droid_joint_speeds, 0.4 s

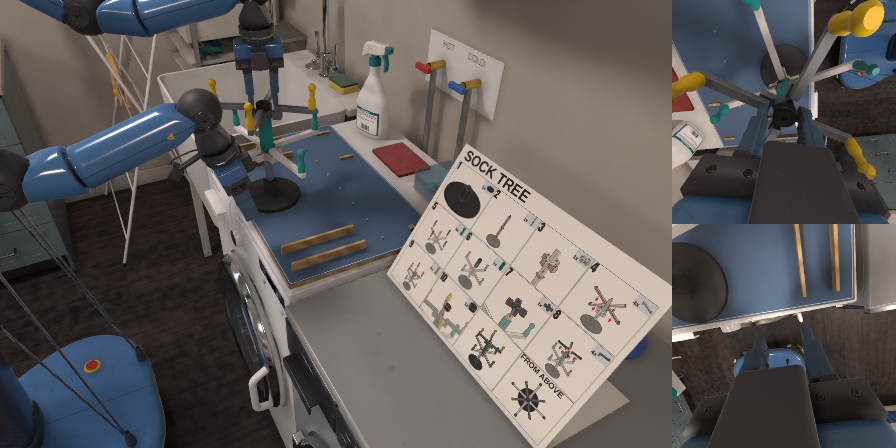R joints 2 6 101 1 -91 -2, 526 -231 975, 26 0 -97, 0 -100 0, 44. L joints -27 51 53 0 -104 -81, 634 -68 1113, 0 0 -100, -95 31 0, 39. Torso joints 830. Base. Camera 319 -1040 1570, 35 70 -62, 89 -45 0

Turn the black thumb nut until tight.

[0.00, 0.00, 0.00, 0.00, 0.00, 0.00, 0.54, 0.00, -0.01, 0.03, 0.00, -0.01, 2.19, 0.58, 0.000, 0.000, 0.000, 0.000]
